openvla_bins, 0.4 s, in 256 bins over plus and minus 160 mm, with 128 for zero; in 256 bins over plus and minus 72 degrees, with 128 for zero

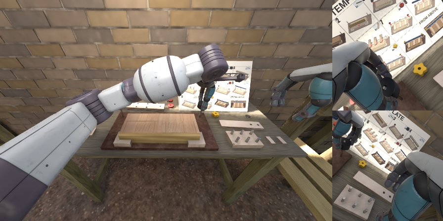R 393 -8 359, 0 80 60, 1 -60 80, 59, tips 22 18 153, 30 97 154, 5 98 154. L 192 -35 568, 0 80 60, -25 58 -77, 40, tips 21 -26 153, 30 -86 154, 6 -87 154. Camera 423, 0 -80 -60

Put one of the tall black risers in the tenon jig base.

128 128 128 128 128 128 127 128 128 128 128 128 128 128 128 128 128 134 133 128 128 128 53 128 128 128 128 128 128 128 128 128
